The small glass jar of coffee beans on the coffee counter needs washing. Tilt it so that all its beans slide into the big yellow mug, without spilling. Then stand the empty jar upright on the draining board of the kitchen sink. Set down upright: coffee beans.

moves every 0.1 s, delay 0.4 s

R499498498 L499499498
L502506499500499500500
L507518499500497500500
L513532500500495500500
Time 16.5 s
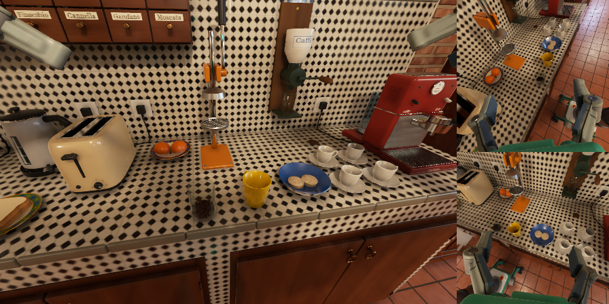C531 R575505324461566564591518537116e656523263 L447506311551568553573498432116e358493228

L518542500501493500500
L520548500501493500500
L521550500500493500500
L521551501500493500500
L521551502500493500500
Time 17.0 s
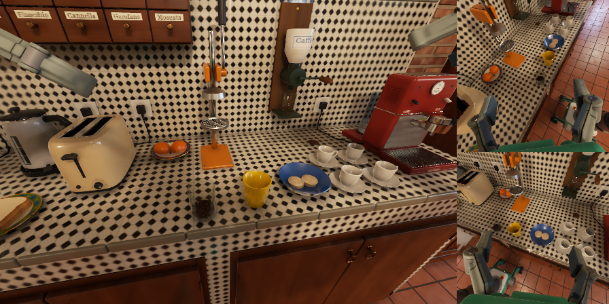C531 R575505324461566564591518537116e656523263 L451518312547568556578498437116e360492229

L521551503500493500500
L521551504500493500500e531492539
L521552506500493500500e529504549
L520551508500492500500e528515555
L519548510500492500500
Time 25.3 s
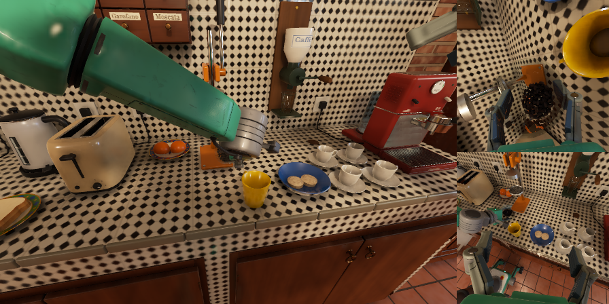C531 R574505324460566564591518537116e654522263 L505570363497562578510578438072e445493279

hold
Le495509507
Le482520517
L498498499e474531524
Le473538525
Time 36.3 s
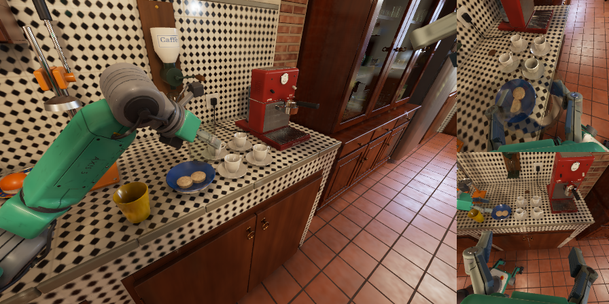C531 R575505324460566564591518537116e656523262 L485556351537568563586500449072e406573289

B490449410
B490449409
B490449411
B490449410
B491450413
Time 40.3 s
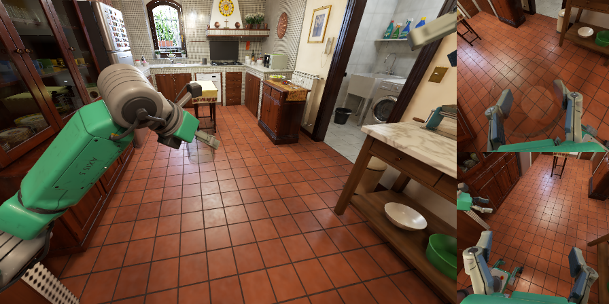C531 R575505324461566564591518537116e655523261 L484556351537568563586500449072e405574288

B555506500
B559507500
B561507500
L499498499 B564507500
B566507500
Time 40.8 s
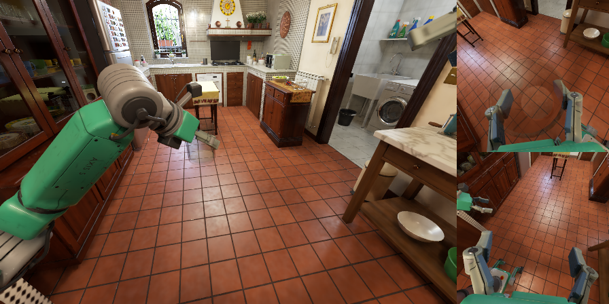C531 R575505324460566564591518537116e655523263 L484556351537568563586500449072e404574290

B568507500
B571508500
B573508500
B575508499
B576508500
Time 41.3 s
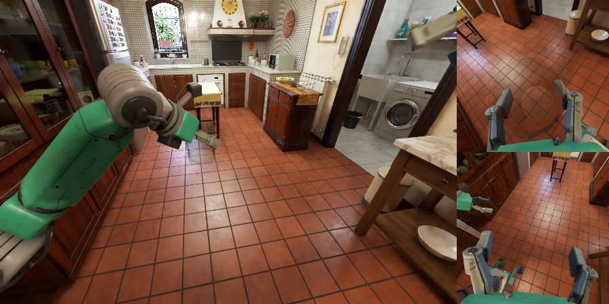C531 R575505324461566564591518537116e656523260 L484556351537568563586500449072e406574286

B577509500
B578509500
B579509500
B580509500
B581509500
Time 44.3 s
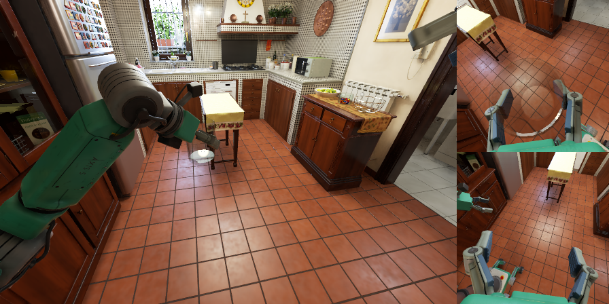C531 R575505324460566564591518537116e655523262 L484556351537568563586500449072e405574289

B517502500
B512501500
R499498497 B507501500
B503500500
B502500500
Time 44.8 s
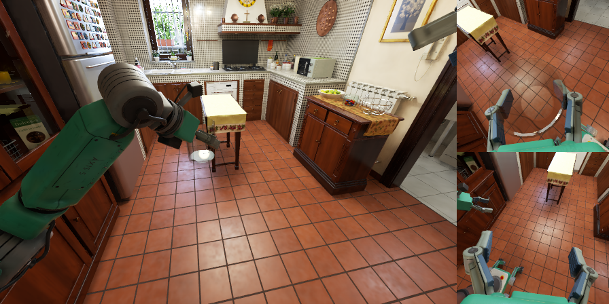C531 R575505324461566564591518537116e655523261 L484556351537568563586500449072e405574288

B505500500
B510501500
B514502500
B518503500
B523503500
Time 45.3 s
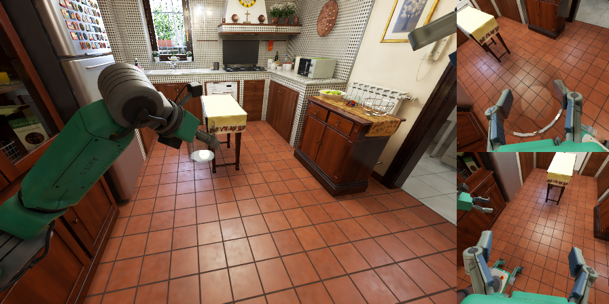C531 R575505324460566564591518537116e655523263 L484556351537568563586500449072e405574289

B527503500
B531503500
B535504500
B539504500
B543505500
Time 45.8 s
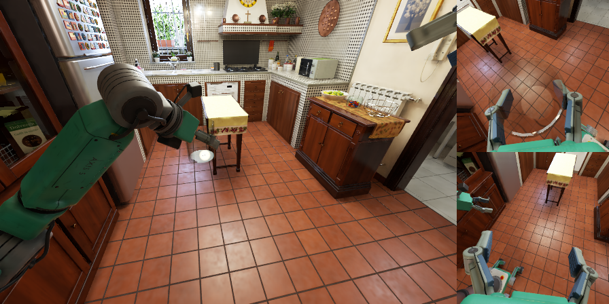C531 R574505324461566564591518537116e655522262 L484556351537568563586500449072e405574288

B547505500
B550506500
B553506500
B556506500
B560506499
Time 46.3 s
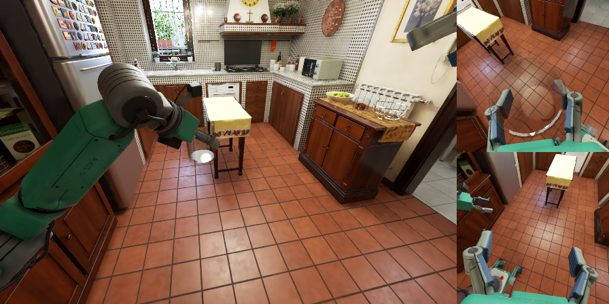C531 R575505324460566564591518537116e655523261 L484556351537568563586500449072e405574287

B562507500
B566508500
B568508500
B570508500
B572508500
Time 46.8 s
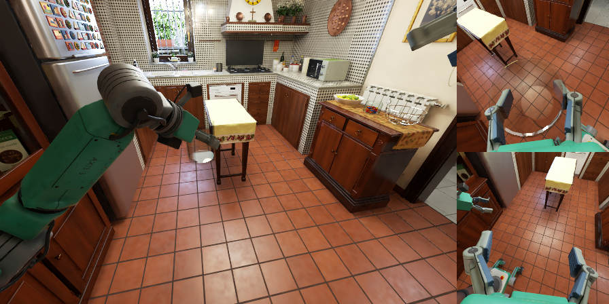C531 R575505324461566564591518537116e656522260 L484556351537568563586500449072e405574286

B575508500
B575508500
B577509500
B578509500
B580509500
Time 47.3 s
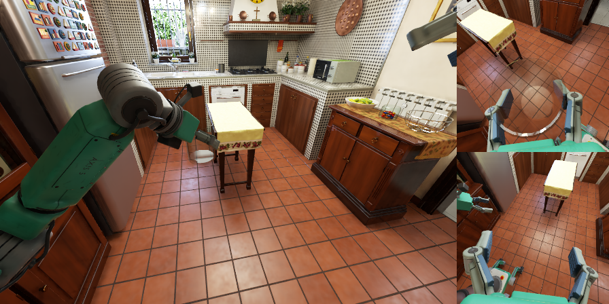C531 R575505324461566564591518537116e656523259 L484556351537568563586500449072e406574286

B580509500
B580509499
B580509500
B581509500
B580509500
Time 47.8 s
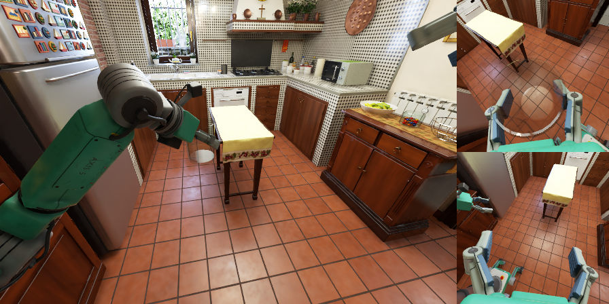C531 R575505324461566564591518537116e655523263 L484556351537568563586500449072e404574289

B579509500
B579509500
B578508500
B577508500
B575508500
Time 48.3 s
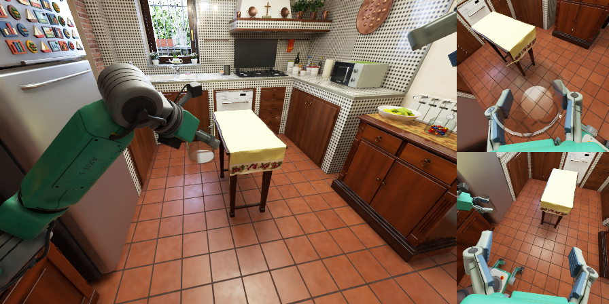C531 R575505324461566564591518537116e656523259 L484556351537568563586500449072e406574285

B574509500
B572508500
B570508500
B567507500
B565508500
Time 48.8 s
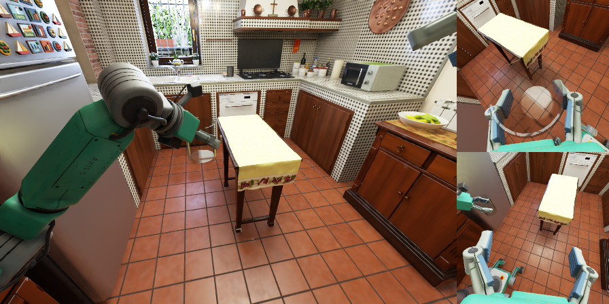C531 R575505324460566564591518537116e655523262 L484556351537568563586500449072e404574289

B562507500
B559507500
B556506500
B553506499
B550505499
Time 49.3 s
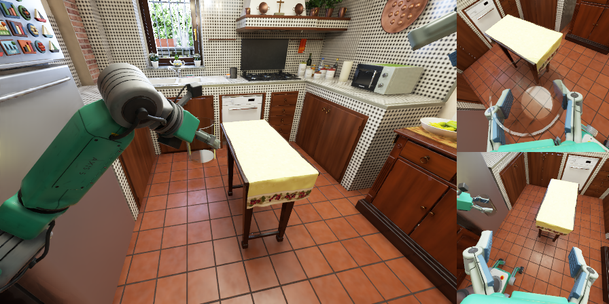C531 R575505324460566564591518537116e655523262 L484556351537568563586500449072e405574289

B545505500
B542505500
B538505500
B535504500
B530503500
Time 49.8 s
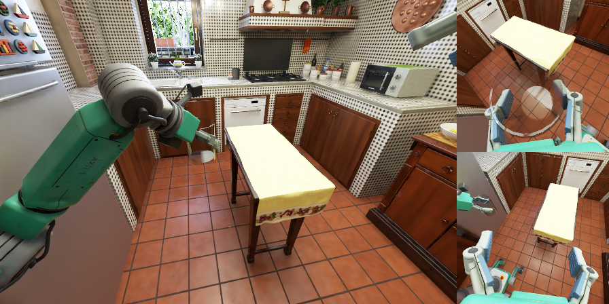C531 R575505324461566564591518537116e656523260 L484556351537568563586500449072e406574287

B527503500
B522502500
B518502500
B513501500
B509501500
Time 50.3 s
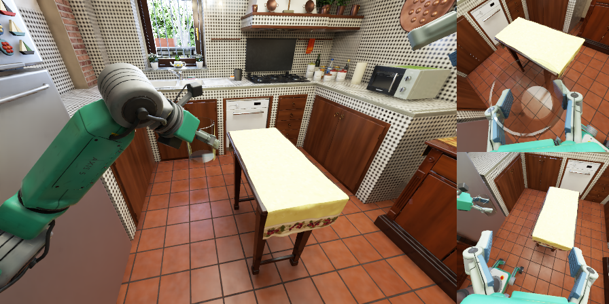C531 R575505324461566564591518537116e655523262 L484556351537568563586500449072e405574289

B505501500
hold
hold
hold
hold
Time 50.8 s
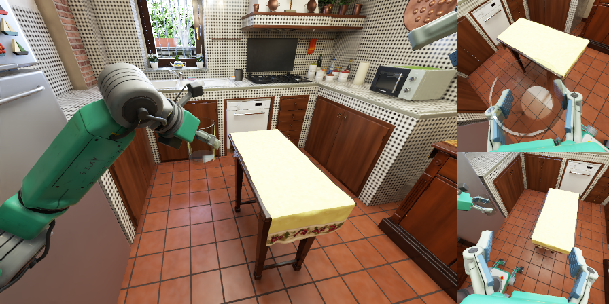C531 R575505324460566564591518537116e655523262 L484556351537568563586500449072e405574289

hold
hold
B502500500
B505500500
B509500500
B513500500
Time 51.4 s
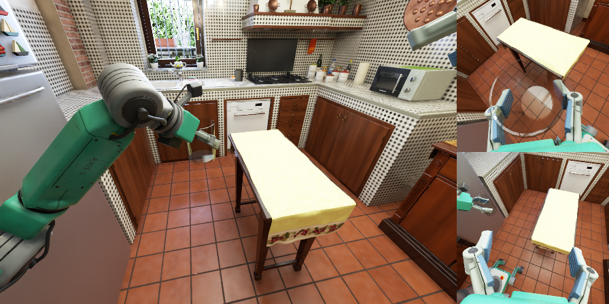C531 R575505324460566564591518537116e655523263 L484556351537568563586500449072e405574289

B517500500
B520500500
B523500499
B527500499
B531500500
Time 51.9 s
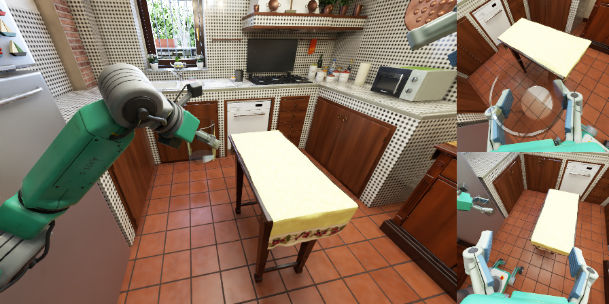C531 R575505324460566564591518537116e655523262 L484556351537568563586500449072e405574289

B533500500
B536500500
B541500499
B544500499
B547500499
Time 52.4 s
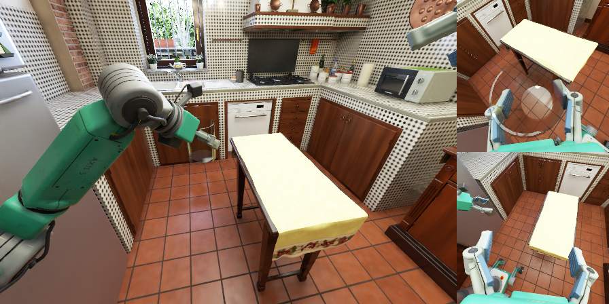C531 R575505324460566564591518537116e655523261 L484556351537568563586500449072e405574288

B550500500
B553500500
B555500500
B557500499
B560500499
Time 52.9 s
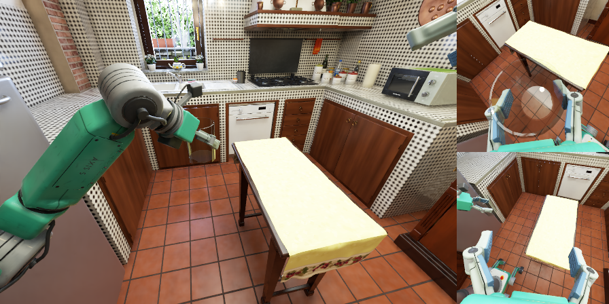C531 R575505324461566564591518537116e655523260 L484556351537568563586500449072e405574287

B563500499
B565500499
B568500499
B569500499
B571500499
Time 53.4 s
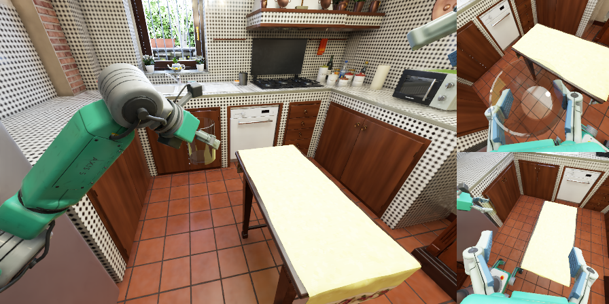C531 R575505324460566564591518537116e656523260 L484556351537568563586500449072e405574286

B573500500
B574500500
B576500499
B578500499
B579500499
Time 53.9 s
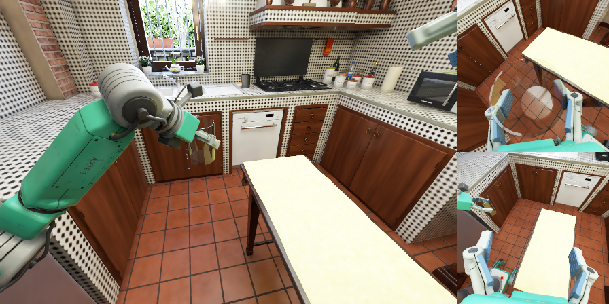C531 R575505324460566564591518537116e655523263 L484556351537568563586500449072e405574289

B579500499
B580500499
B580500499
B581499499
B582499499
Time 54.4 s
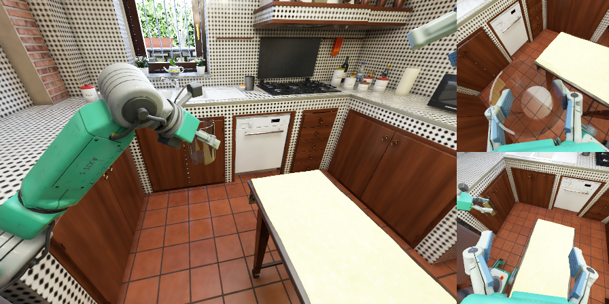C531 R575505324461566564591518537116e656523259 L484556351537568563586500449072e405574285

B582500499
B582500499
B582500499
B581500499
B580500499
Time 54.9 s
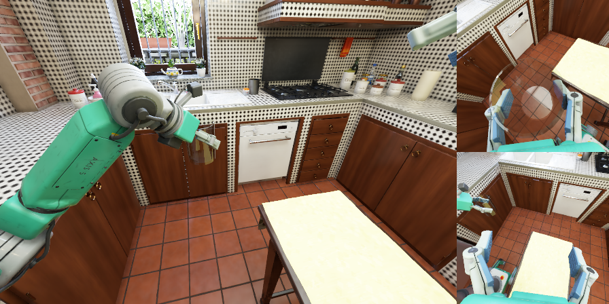C531 R575505324461566564591518537116e656523259 L484556351537568563586500449072e405574285

B580500499
B580500499
B578500499
B577500500
B576500500
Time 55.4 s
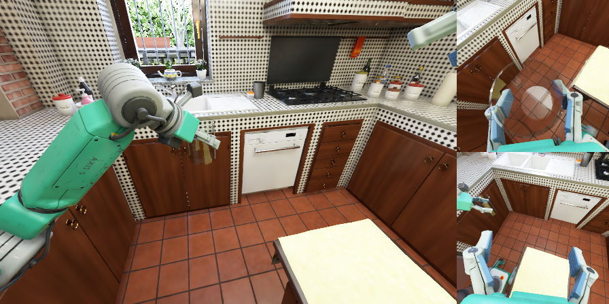C531 R575505324461566564591518537116e656523259 L484556351537568563586500449072e405574285

B574500499
B572500499
B571500499
B570500499
B567500499
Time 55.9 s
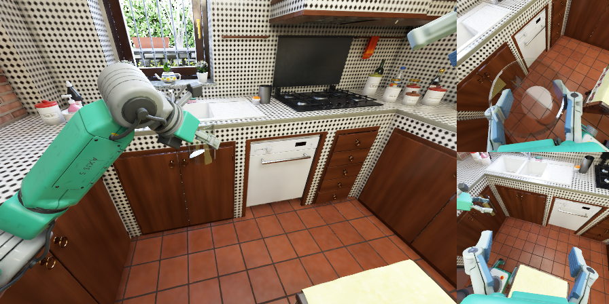C531 R575505324460566564591518537116e656523259 L484556351537568563586500449072e405574285

B565500499
B563500499
B560500500
B557500500
B554500499
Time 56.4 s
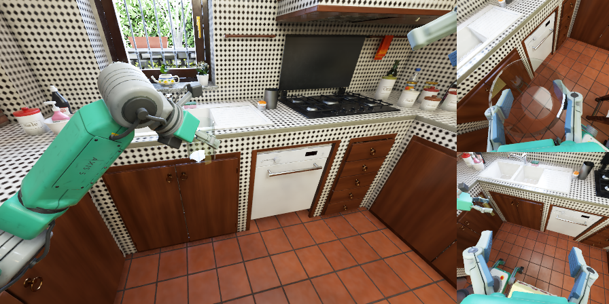C531 R575505324461566564591518537116e655523262 L484556351537568563586500449072e405574289

B552500499
B549500500
B546500500
B543500499
B540500499
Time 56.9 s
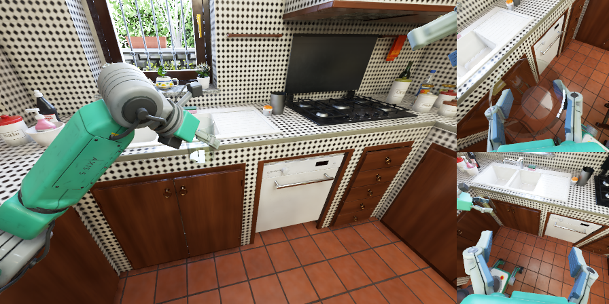C531 R575505324461566564591518537116e656523260 L484556351537568563586500449072e405574286

B537500500
B533500500
B529500500
B526500499
B523500500
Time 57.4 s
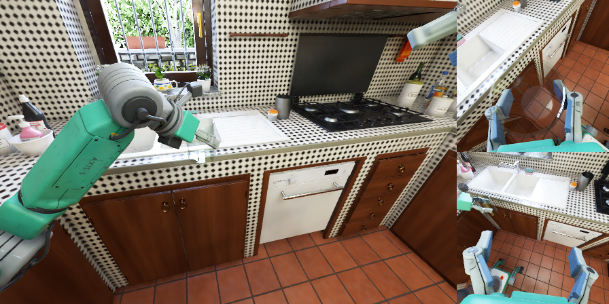C531 R575505324460566564591518537116e655523261 L484556351537568563586500449072e405574287

B520500500
B516500500
B512500500
B508500500
B504500500
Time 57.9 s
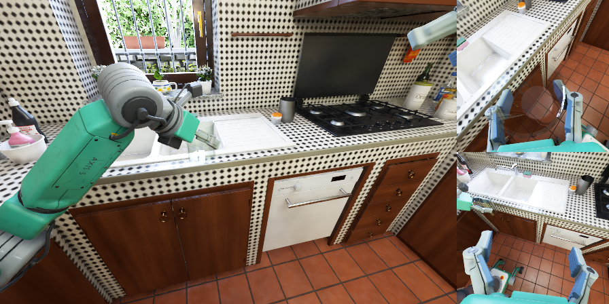C531 R575505324460566564591518537116e655523261 L484556351537568563586500449072e405574288

B503499499
B509498496
B520495492
B532492488
B542489485
